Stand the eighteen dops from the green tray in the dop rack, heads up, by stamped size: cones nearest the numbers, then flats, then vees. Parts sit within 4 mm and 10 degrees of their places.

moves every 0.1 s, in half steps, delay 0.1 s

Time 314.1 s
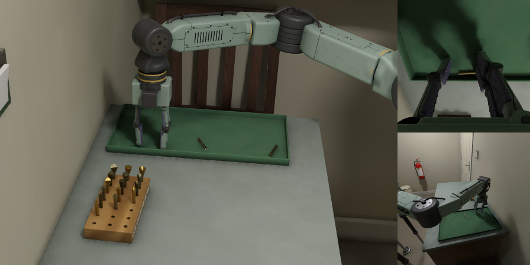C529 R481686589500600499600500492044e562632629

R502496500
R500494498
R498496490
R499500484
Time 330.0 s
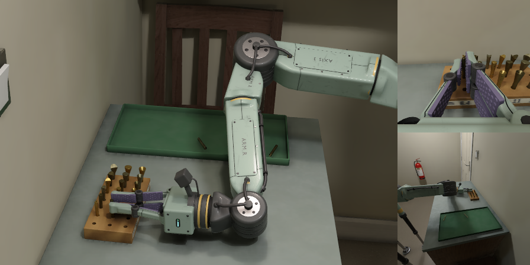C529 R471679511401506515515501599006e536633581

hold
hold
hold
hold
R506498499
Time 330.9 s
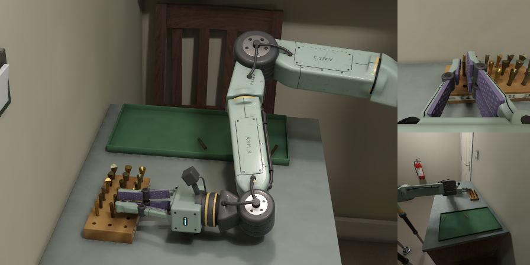C529 R475675510401506515515501599010e537630581

R508484497
R500494500
hold
hold
R500484500497498494504
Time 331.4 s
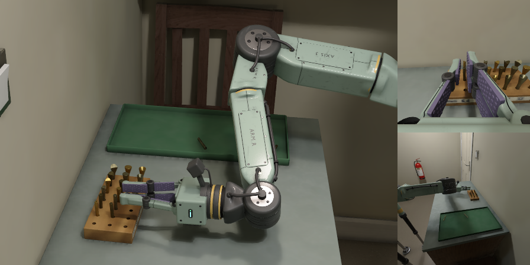C529 R476673510401506515515501599010e537629581

R500466500494498489500
R498456502491496479500
R499460504487492472500
R506472509487490468500
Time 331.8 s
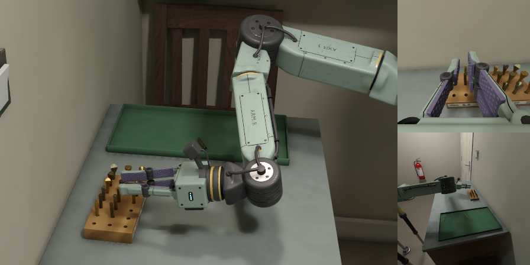C529 R476665510403521511513506599014e540623589

R511488516486490466500
R513496528486492466500
R514500536485494468500e531488568
R511500533480500475500
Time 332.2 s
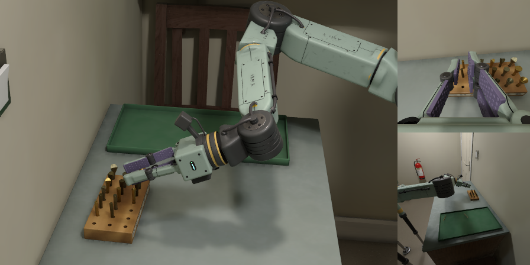C529 R479664516411545502509514599014e545620603

R510500525475508482500
R507502519471512484500
R505502519469516487500
R507500519469518487500
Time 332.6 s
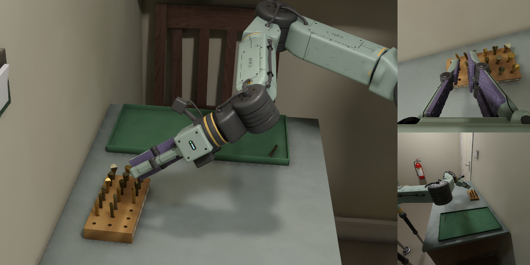C529 R481664520417556498519532593014e549625610

R509500519469518487500
R509502521469518487500
R512504522471518486500
R510502523473520484500
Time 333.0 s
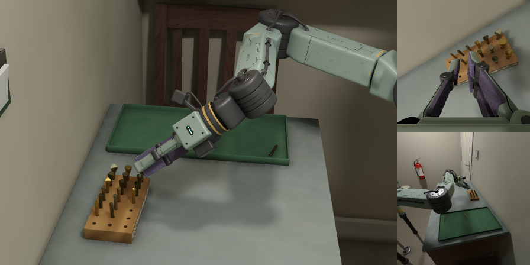C529 R483664525423563496536549579014e551631616

R509498521473520484500
R508500523473520486500
R510500525475522486500
R510502525475524484500e511518516
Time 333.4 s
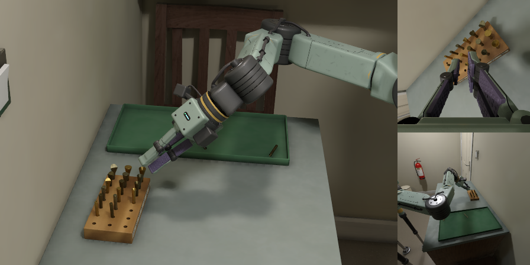C529 R485664530429570494553558562014e554637619

R510504525475524484500
R510502525477524485500
R510502527479524485500
R511500529479526483500
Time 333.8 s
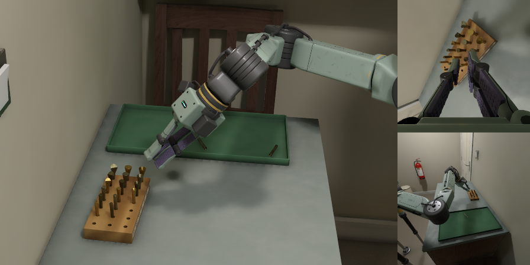C529 R488665535436577493569561540014e556641622

R512500526479526483500
R512502526481526483500
R512502526483526483500
R513500528483528483500
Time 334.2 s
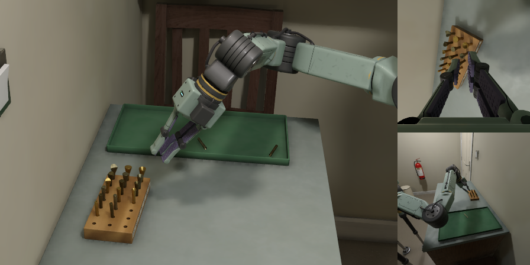C529 R490665541445583492582555516014e558645624

R513500530483530485500e507506507
R511500529483530485500e508504509
R510500527485530484500
R511500529487530484500
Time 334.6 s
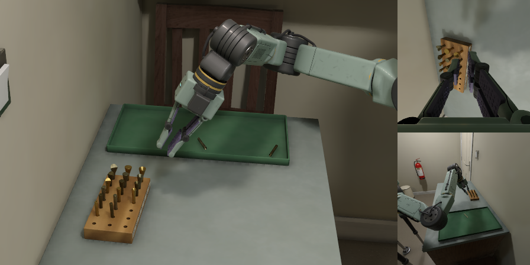C529 R493665547454588493589546490014e559647625

R513502528487530484500e510488511
R513504528487530484500e515474518
R513502528490532486500e512476514
R513502528490534486500e512476512
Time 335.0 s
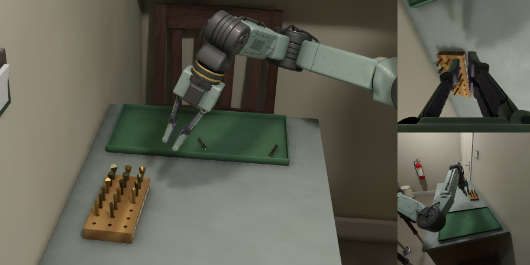C529 R496665554463593494588533466014e562643628

R515500528490532486500e517468517
R515500528491532485500e515478516
R511500529491532485500
R509500529493534485500
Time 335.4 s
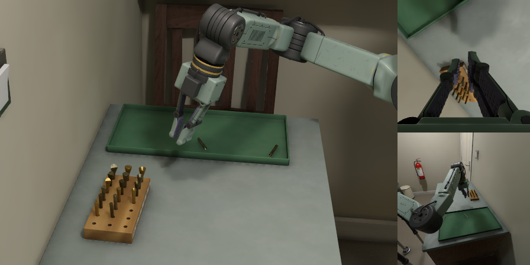C529 R499665560471596495580521443014e565639631

R513502528493534485500
R512500526494534487500e523438516
R512500526496534488500e530420519
R511498529498536488500e518452511
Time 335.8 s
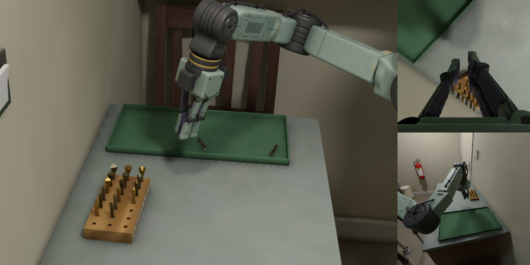C529 R501665566480598498564511424014e569630634

R508500525496534488500e507486503
R508502527496534488500e509490505
R511500529498534488500e513476506
R511498529498536490500e517460507
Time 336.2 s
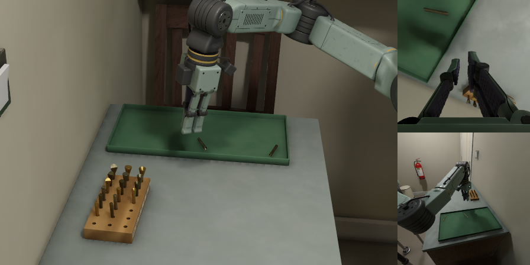C529 R503665572489599499543504410014e571627635

R512498526500536490500e515468506
R512500524500536490500e511484504
R510500523501538492500e509490503
R509502521501536492500e507492503
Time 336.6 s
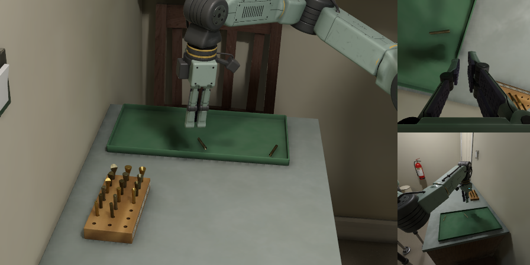C529 R506665577495600501516502401014e574622636

R509504521501536494500
R509504521499536496500
R509506521500534500500
R506504513500522500500
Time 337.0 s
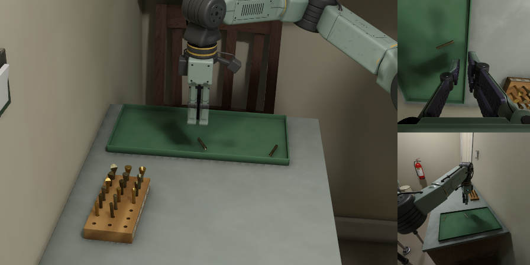C529 R508666581499600502489502401014e576621638

hold
hold
R505504507500514500500
R509506515500530502500
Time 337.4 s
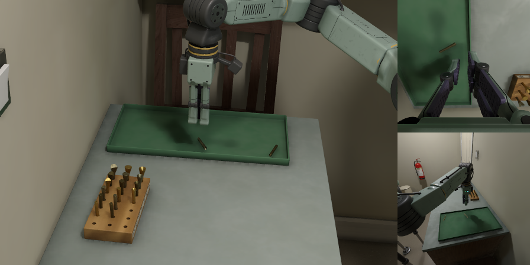C529 R509667582499600502482502402014e577621638

R507508517500538502500e518492509
R505508515500536500500
R504508513500536500500
R504510513498538500500
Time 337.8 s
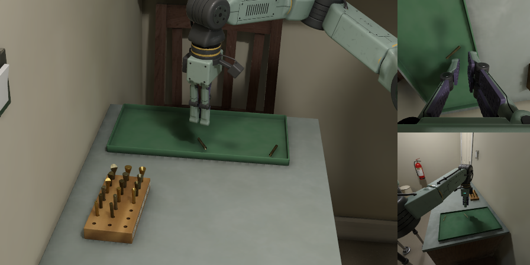C529 R510668586499600503456502410014e580620640

R506512511498538502500
R506512511500538502500
R504512510500536500500e509494505
R502514510500536500500e509494503
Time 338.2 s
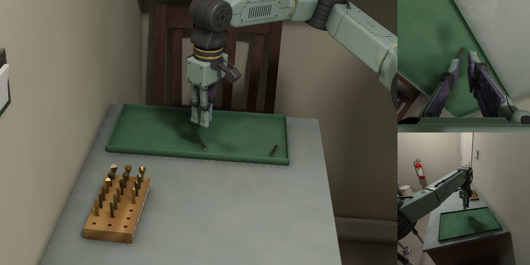C529 R511671588499600502432501426014e583621642

R501514508500536500500e507498503
R501514506498536500500e507500503
R501514504498536502500
R502518502500536502500
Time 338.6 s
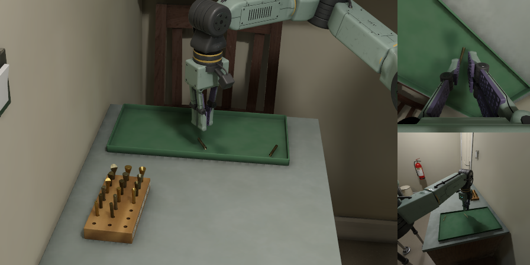C529 R511674590499600502415500448014e584620642

R502524500500534502500
R502532500500530500500
R500540500500518500500
R498538498
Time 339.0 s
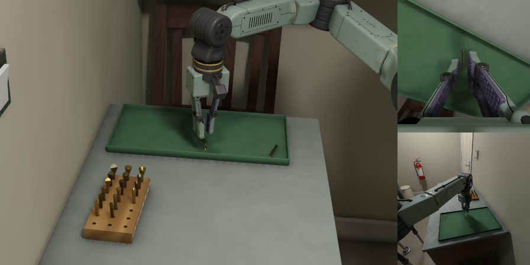C529 R511681590499600503406500467014e584623643

R500524498500500500500
hold
hold
hold
R500510502
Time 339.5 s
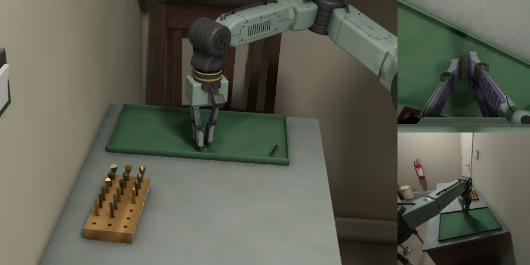C529 R511684589499600503406500467014e584625643

R500522502
R498522502e500504502
R498514500
hold
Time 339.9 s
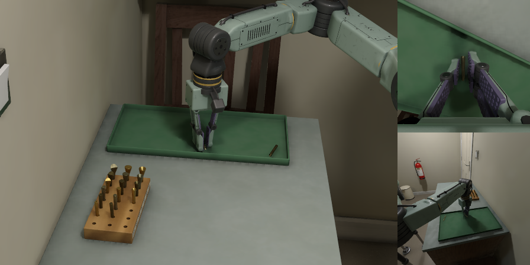C529 R511688590499600502406500467014e584626643

hold
hold
R502500502
R504500501
hold
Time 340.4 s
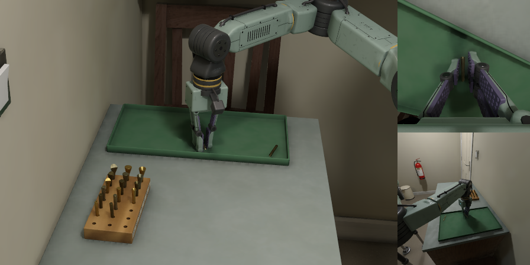C529 R512688590499600503406500467014e584626643

hold
hold
R500500500500500500486
hold
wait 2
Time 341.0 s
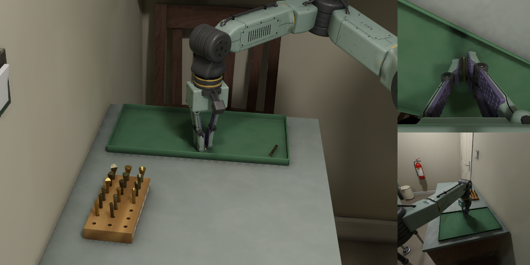C529 R512688590499600503406500467007e584626643

hold
hold
hold
hold
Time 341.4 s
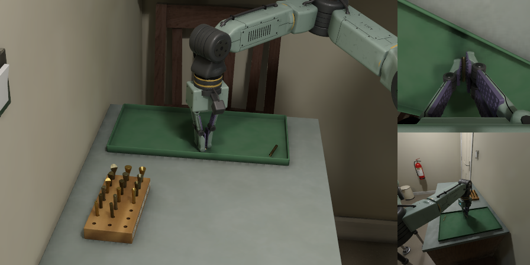C529 R512688590499600503406500467006e584626643

hold
hold
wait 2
R502474502
R502450502500498500500
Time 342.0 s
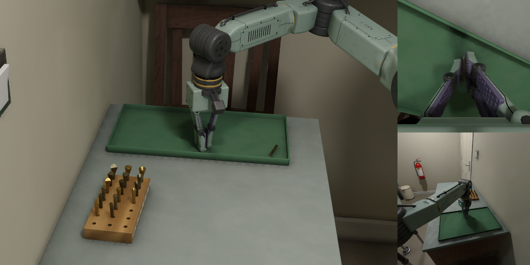C529 R512686590499600503406500467006e584625643

R500448502500486500500
R498464500500474498500
R498474498500466498500
R500478498500464500500e499490496
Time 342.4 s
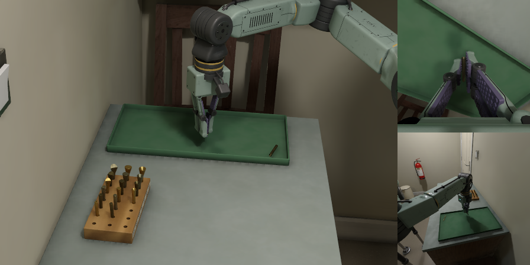C529 R512677590499600502413500451006e584622643

R500480498502464500500
R499480496502462498500
R499482492500462498500
R497486494500464500500
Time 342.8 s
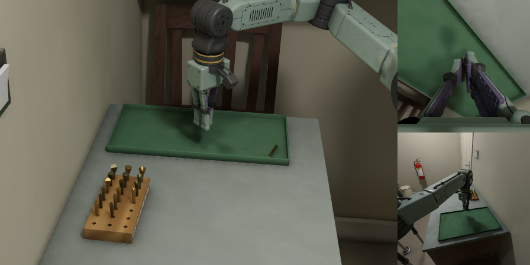C529 R512673589499600502430501429006e584621642

R497486492500462500500
R496486490500462498500e491494495
R496486490502464498500
R496486488502464500500
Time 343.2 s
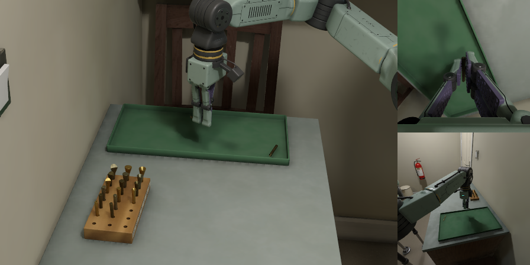C529 R511670587499600502452501412006e582620641

R494488487500462500500
R491488485500462500500
R493490481500464500500
R495492481502466500500
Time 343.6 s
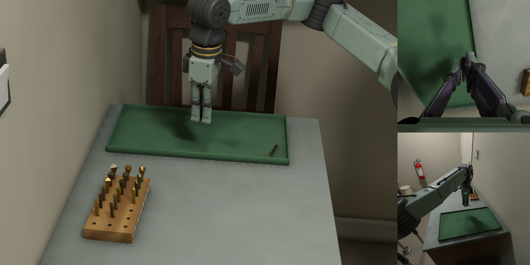C529 R510667584498600502478502402006e579621640

R496496488502478498500
hold
R500500500498500500500
hold
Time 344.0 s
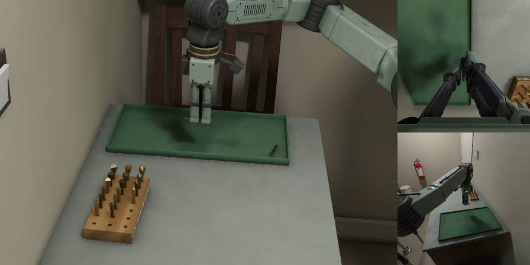C529 R509667582499600502488502401006e577622639

R500498500500498500500
R497498492500484500500e495494493
R493496485500470500500e488494490
R491496481500464502500
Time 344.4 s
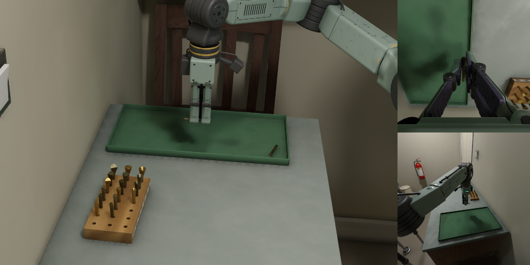C529 R508666581499600502499502400006e576621638

R491494479499464506500
R491496479499464508500
R490496477500462510500
R488498478500462510500
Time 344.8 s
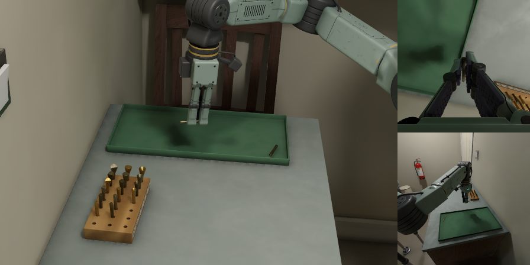C529 R506665576493600501527503404006e574623637

R489500480500464510500e495504497
R491500479502466510500
R490500477502466510500
R488500474502464512500
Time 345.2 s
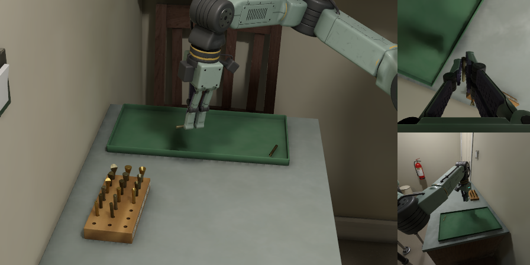C529 R504665572486599499551506414006e573624636

R487502472502464512500
R490500473504464512500
R490498475504464513500e495500497
R490498475504466513500
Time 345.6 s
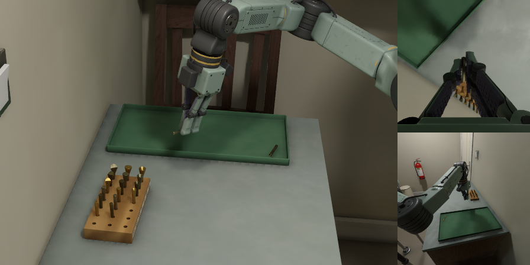C529 R501665566478597496571514431006e572626636

R490500475506466513500
R488500474506466513500
R488498474507466515500
R488498474509466515500
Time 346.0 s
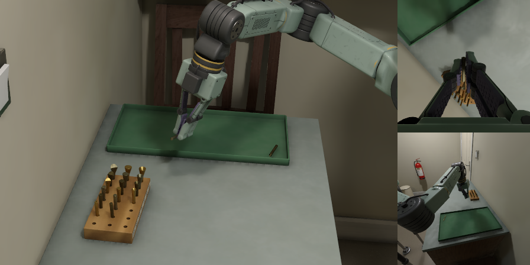C529 R499665560469595494584525452006e570627635

R487500472509466515500
R487500472510468514500e495496495
R490500473511468516500e495494495
R490500473511468516500e495496495
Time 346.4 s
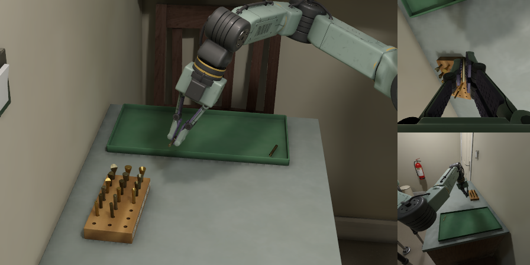C529 R496665555460592493590537476006e568627633

R487500472511468516500
R488500474513470516500
R490498475515470516500
R490500475517470517500
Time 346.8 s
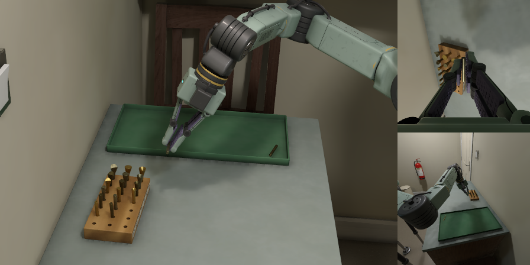C529 R494665549452587491587549501006e567626632

R488500476517472517500
R488498474517472517500
R490498475517472517500
R490498475519472517500
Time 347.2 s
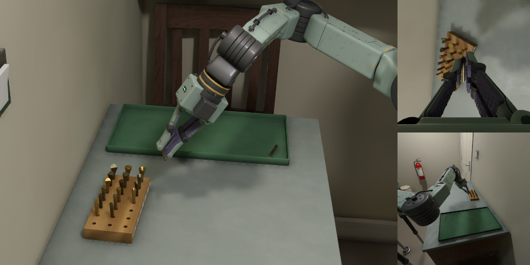C529 R491665543442581491577558527006e565625630

R488498476519474517500e492480487
R490500473521474517500e490478486
R490500475521476517500
R490500477523476515500
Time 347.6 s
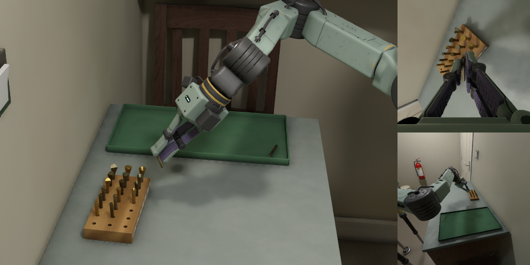C529 R489665538434575492563560549006e562621627

R490498477523476516500
R490496477523478516500
R488496476525478516500
R488498478527478516500
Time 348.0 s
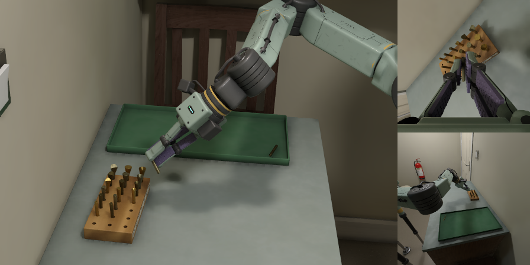C529 R486664533427568493545556570006e560617623

R489500480527478516500
R491500479529480516500
R491500479529482514500
R492498479529482516500
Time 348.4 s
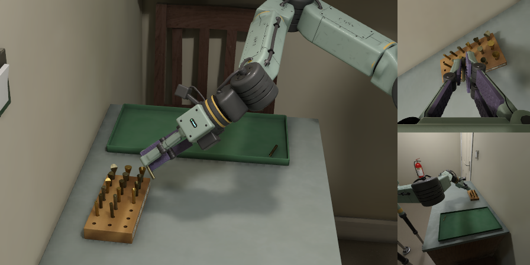C529 R484664528421561495528543586006e557613617

R495500483529482516500e488492478
R495500483531482513500e485506480
R493498483531484513500e484502476
R491498483529488516500e483490470
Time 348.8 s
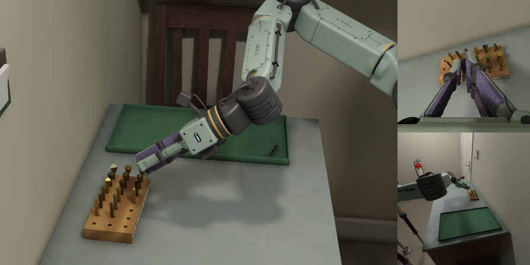C529 R482664524415553497512524596006e554612612

R491498479527492518500e478504467
R488498474520498525500e467528461
R487498472515504532500e461530450
R490502475514508534500e464520439
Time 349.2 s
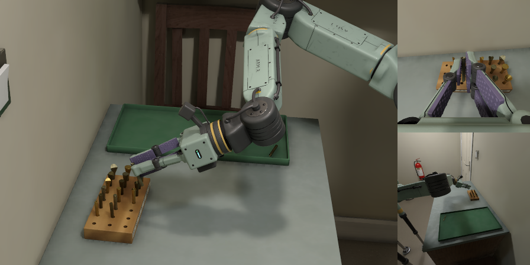C529 R480663519407537503507510599006e547615604

R491512481514510534500e467520436
R492526491512510535500
R496538499511508533500
R500538500510506523500
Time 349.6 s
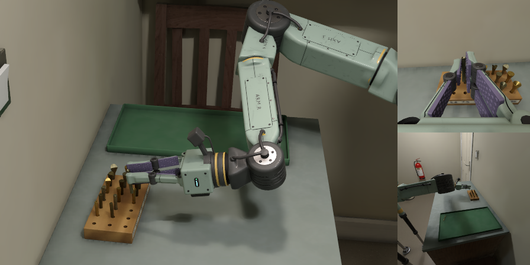C529 R478668517402513512512503599006e541621591

R502534500506504511500
R502526498
R502522500500500500500
R500514500
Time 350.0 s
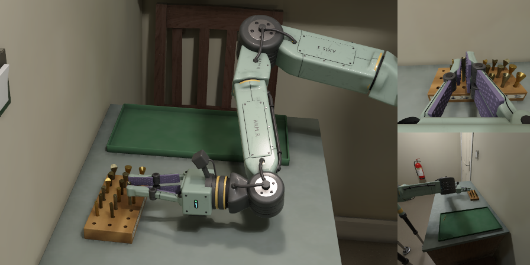C529 R479674517401507514514501599006e539626587

R500510500
R500506500
hold
hold
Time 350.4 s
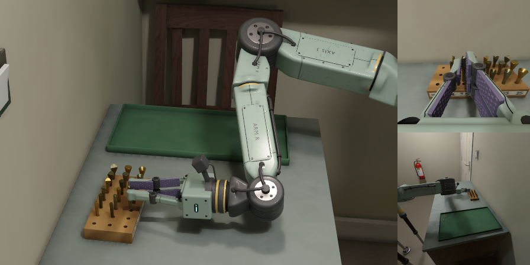C529 R479676517401507514514501599006e539627587

hold
R500504500
R500508502
hold
R500502500
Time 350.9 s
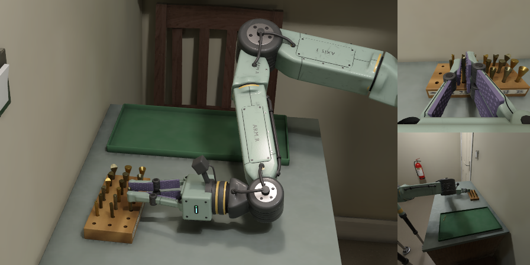C529 R479677517401507514514501599006e538628587

hold
hold
R500504500
R500508500
R500508500
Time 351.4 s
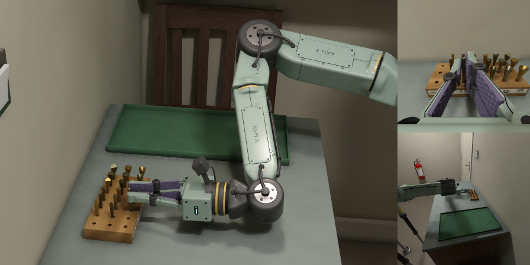C529 R479677517401507514514501599006e538628587

hold
hold
R500502500
R500498500
R502498500
